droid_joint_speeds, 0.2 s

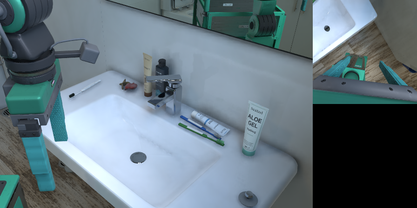R joints 10 -10 -2 102 4 87 -19, 624 -146 1166, 0 0 -100, 4 -100 0, 114. Camera 793 -564 1550, 3 84 -55, 100 -3 0

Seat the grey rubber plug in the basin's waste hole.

[-0.18, 0.38, 0.01, -0.19, -0.19, -0.19, 0.01, 0.19]
